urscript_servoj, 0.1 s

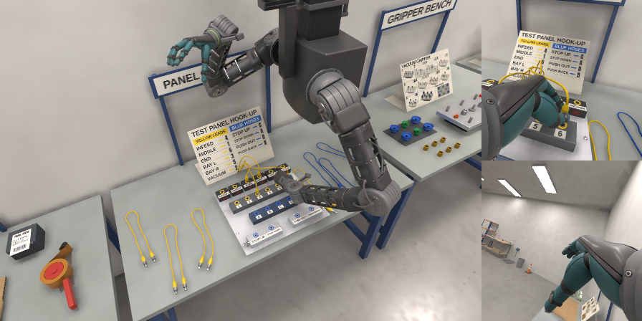R joints 59 12 -35 133 27 -82 47, 440 58 736, 47 60 -65, 63 28 72, 96, tips 15 -12 123, 21 106 124, 4 106 125, -13 107 122. L joints -20 40 -52 105 96 -27 -54, 87 -5 85, -45 -56 -69, -62 76 -20, 1, tips 17 -36 124, 17 -59 125, 7 -45 63, -10 -43 56. Torso joints 567. Base. Camera 481 895 1109, -14 -72 -68, -96 27 -9
servoj([1.0223, 0.2093, -0.6045, 2.3282, 0.4767, -1.4246, 0.8201]) # right
rq_move(0) # right
set_thumb([0.015, -0.012, 0.123]) # right
set_index([0.021, 0.106, 0.124]) # right
set_middle([0.004, 0.106, 0.125]) # right
set_ring([-0.013, 0.107, 0.122]) # right
servoj([-0.3546, 0.6935, -0.9119, 1.8246, 1.6773, -0.4752, -0.9441]) # left
rq_move(252) # left
set_thumb([0.017, -0.036, 0.124]) # left
set_index([0.017, -0.059, 0.125]) # left
set_middle([0.007, -0.045, 0.063]) # left
set_ring([-0.010, -0.043, 0.056]) # left
set_torso([0.567])
set_base([0.000, 0.000, 0.0000])

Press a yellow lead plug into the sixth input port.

servoj([-0.3543, 0.6935, -0.9123, 1.8249, 1.6766, -0.4757, -0.9430]) # left
rq_move(255) # left
set_thumb([0.017, -0.055, 0.116]) # left
set_index([0.020, -0.037, 0.115]) # left
